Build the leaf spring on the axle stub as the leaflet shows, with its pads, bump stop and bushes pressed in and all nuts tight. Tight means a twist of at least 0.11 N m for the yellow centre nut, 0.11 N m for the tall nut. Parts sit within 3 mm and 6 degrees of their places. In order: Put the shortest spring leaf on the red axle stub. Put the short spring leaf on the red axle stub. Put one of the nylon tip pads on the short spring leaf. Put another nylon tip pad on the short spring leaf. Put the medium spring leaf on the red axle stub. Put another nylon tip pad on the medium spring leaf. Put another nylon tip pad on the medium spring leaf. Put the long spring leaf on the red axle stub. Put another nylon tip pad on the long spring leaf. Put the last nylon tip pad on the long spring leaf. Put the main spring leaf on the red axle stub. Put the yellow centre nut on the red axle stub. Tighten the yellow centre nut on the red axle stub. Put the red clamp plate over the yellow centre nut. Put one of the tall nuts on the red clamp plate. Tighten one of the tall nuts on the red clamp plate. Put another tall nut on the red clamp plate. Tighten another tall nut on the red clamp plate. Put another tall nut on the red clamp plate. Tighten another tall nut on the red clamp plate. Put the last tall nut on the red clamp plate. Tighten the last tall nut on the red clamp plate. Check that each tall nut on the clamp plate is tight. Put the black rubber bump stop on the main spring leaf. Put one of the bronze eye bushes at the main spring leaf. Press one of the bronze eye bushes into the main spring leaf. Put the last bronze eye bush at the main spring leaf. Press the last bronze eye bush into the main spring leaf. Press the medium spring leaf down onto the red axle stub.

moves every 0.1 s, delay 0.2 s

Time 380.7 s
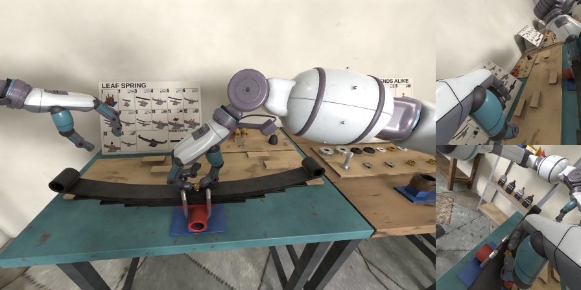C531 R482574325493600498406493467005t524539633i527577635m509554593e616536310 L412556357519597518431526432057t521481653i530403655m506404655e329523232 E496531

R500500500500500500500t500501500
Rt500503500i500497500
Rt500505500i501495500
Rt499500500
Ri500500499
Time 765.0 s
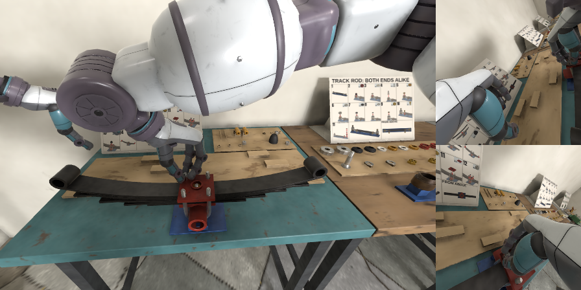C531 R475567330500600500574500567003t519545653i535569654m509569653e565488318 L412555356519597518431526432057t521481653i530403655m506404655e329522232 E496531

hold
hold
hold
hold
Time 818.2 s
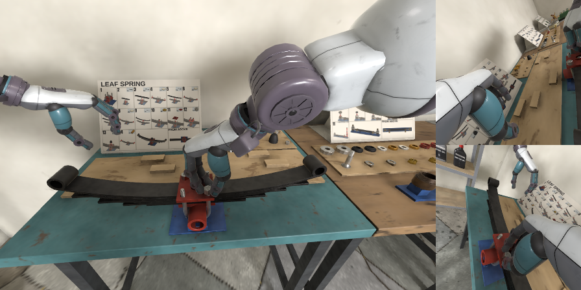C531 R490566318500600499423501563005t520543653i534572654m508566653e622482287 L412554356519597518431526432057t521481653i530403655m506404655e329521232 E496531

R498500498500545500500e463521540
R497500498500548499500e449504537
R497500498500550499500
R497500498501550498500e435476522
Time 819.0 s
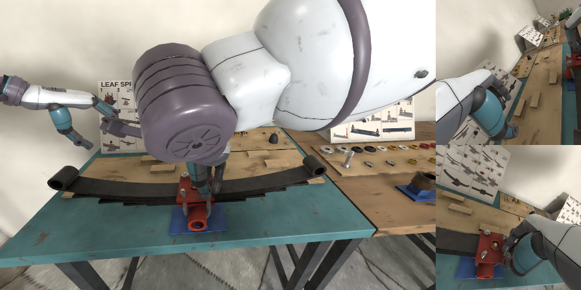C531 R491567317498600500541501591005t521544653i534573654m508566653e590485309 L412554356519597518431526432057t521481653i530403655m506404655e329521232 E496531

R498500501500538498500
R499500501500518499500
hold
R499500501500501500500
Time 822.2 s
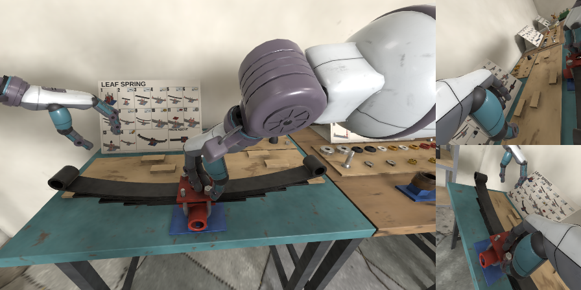C531 R490566317502600500427501569022t522537653i534579654m509580654e623503298 L412554356519596518431526432057t521481653i530403655m506404655e329521232 E496531

R500500501499463501500
R499500500499463501500
R499501500499463501500
R499501500499461500500e486522518
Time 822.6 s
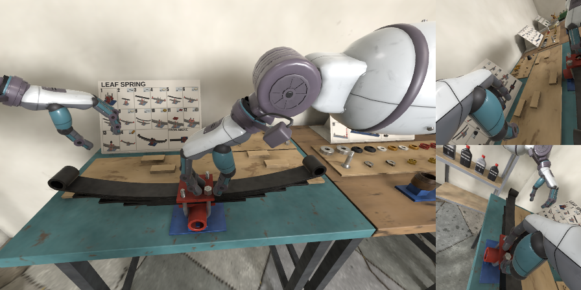C531 R490566317501600501402500521022t522537653i534579654m509580654e628513297 L412555356519596519431526432057t521481653i530403655m506404655e329522232 E496531

R500501500498457499500
R499500500498454499500e470520527
R499501500499450499500
R499500500499446499500e454514532
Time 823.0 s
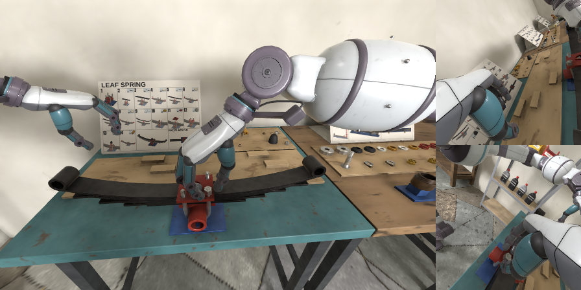C531 R490566317500600501407500463022t522537653i534579654m509580654e623523304 L412555356518597518431526432057t521481653i530403655m506404655e329522232 E496531

R499500499499444499500
R499499499499444498500e445505529
R499500500500444497500
R499499500500444497500e446491521
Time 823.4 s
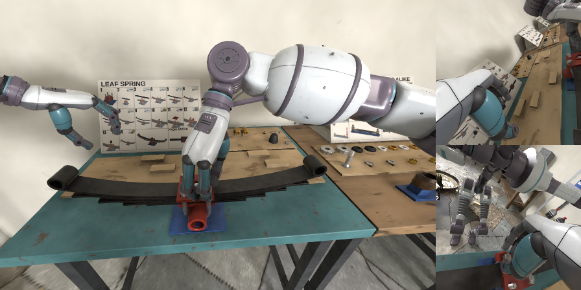C531 R490566317498600501459500409022t522537653i534579654m509580654e606529315 L412554356519597518431526432057t521481653i530403655m506404655e329521232 E496531

R499500500500444498500e454464512
R499500500501445498500e459437503 Le499502499
R499500499501445498500e461425495
R500501498501451498500e467435491
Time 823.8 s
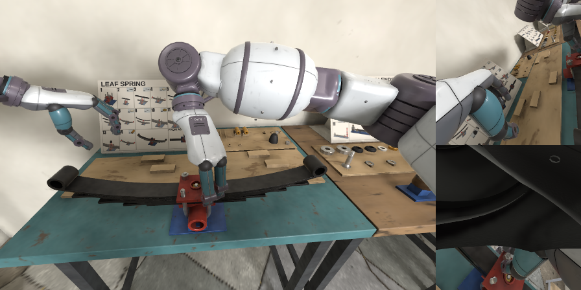C531 R490567317498600500538500408022t522537653i534579654m509580654e586526323 L412555356519597518431526432057t521481653i530403655m506404655e329522232 E496531

R500500499501471498500t499499501e480460492
Rt498498501
R501501501
hold
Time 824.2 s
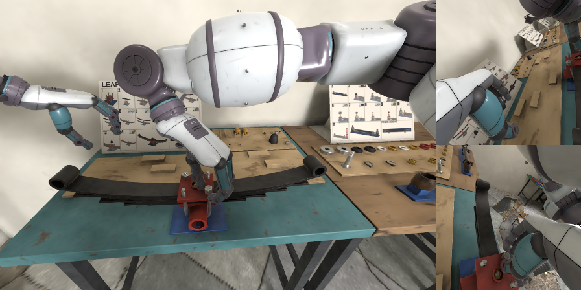C531 R490566317499600500581500441020t522539653i534579654m509580654e575501322 L412554356519596518431526432057t521481653i530403655m506404655e329522233 E496531

Ri500498500m500498500
Ri500496500m500496500
Rt501498500i500496500m500496500
Ri500495500m500495500
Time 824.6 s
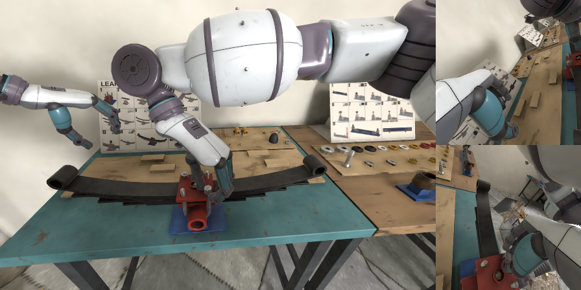C531 R490566317500600500581500441019t521538653i534578654m509579654e574500321 L412554356519597518431526432057t521481653i530403655m506404655e329522232 E496531

Ri500495500m500495500
Ri500495500m500495500
Ri500495500m500495500
Ri499500500m500495500
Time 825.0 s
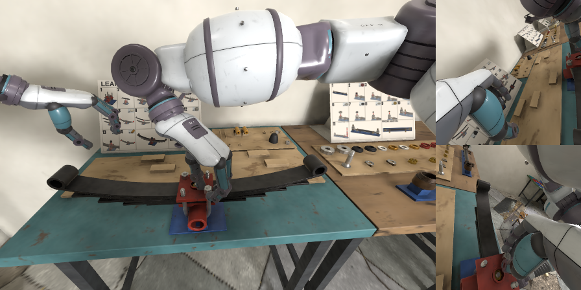C531 R490566317500600500581500441013t521538652i534572655m509573654e574500321 L412554356519597518431526432057t521481653i530403655m506404655e329522232 E496531

Rm500495500
Rt501500501i499498500m499500500
Rt501506499i499494498m499498498
Rt502513497i499491497m499495497
R500500501500506500500t502515495i498490496m500494496
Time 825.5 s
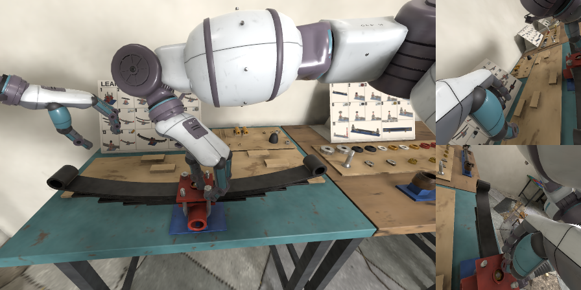C531 R490566317500600500581500441011t521538653i533571655m509568655e574500321 L412554356519597518431526432057t521481653i530403655m506404655e329522232 E496531

R500500500500524500500t501509498i499493498m500497499e510498497
R500500500500542500500t501510498i499491498m500497499e520496494
R500500500500550500500t502512497i498490497m500496499e529496491
R501500500499551501500t502514496m500495498e536499489
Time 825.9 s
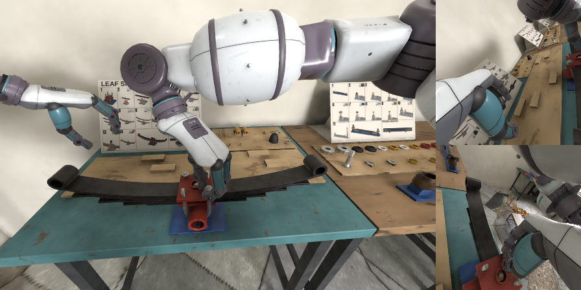C531 R490566317500600501566500425007t521541652i534570655m509566653e575500320 L412554356519596518431526432057t521481653i530403655m506404655e329522232 E496531

R501500500499552501500t503516495i497490496m500494497e544513490
R501500500500552501500e550525490
R501500500500552502500m499495498e552525486
R502500499500552502500
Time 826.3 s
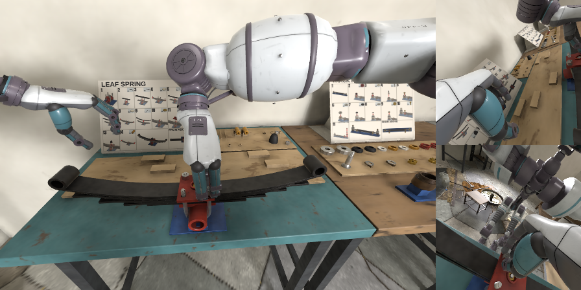C531 R490566317502600501497501400006t520540653i534569655m509566653e589500317 L412554356519596519431526432057t521481653i530403655m506404655e329523232 E496531

R502500499499552502500e551510475
R502500499499551501500
R502500499500551501500
R502500498501550501500e536478465
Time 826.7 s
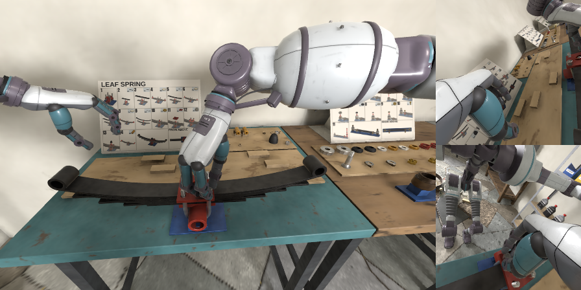C531 R490567317501600500430501429006t520541653i533569655m508565653e609507309 L412555356519596518431526432057t521481653i530403655m506404655e329523232 E496531

R502500498500545502500e527471466
R502500498500540502500
R502500498500536501500e508462471
R502500497500532501500
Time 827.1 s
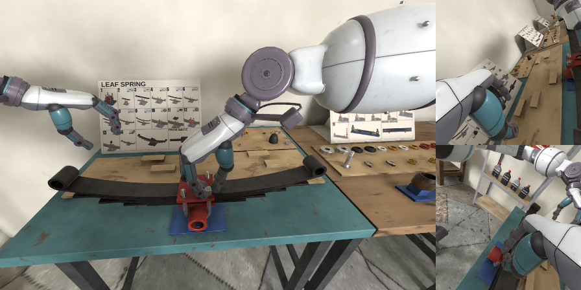C531 R490567318501600499401501490005t520541652i533569655m508566654e622499296 L412555356519596518431526432057t521481653i530403655m506404655e329522232 E496531

R502500497501529500500
R502501497501528499500e495475488
R501501497500529499500e497491497
R501500497500530500500e499504505
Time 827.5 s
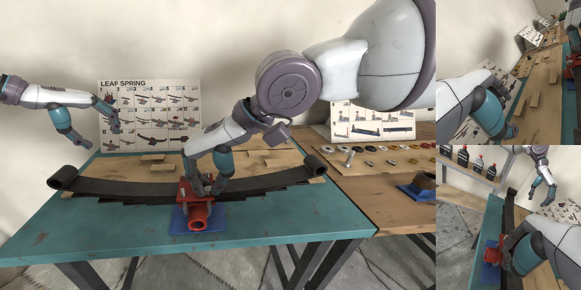C531 R490566317500600500406500535005t521542652i534570655m508566654e623482286 L412554356519596518431526432057t521481653i530403655m506404655e329522232 E496531

R500500497500530500500e497512512
R500500498500532500500t503512496i498489496m500493496e492518521
R500501498500538500500e483523530
R500501498501543499500t503514496i498487496m500491496e471525538
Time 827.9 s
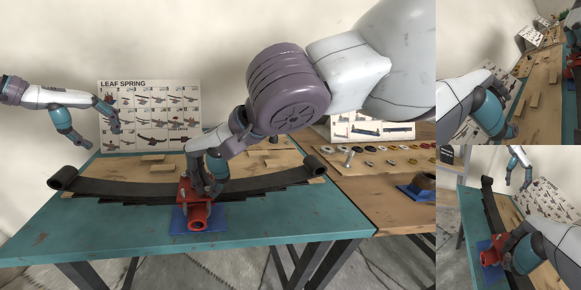C531 R490566317500600499430501571005t521543652i534570655m508567654e622483287 L412554356519597518431526432057t521481653i530403655m506404655e329522232 E496531

R499501498501547499500e457517540
R499501498500548499500
R499501498500550499500
R499500498500551498500e435475520
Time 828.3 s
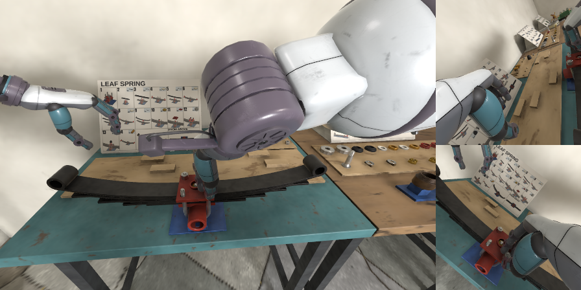C531 R490566317499600500486500599004t522542652i535568655m509566654e611492301 L412554356518597518431526432057t521481653i530403655m506404655e328522232 E496531

R498500498500551498500
R498501499500551498500e443484513
R499501499500552498500
R499500499500548498500e461492507
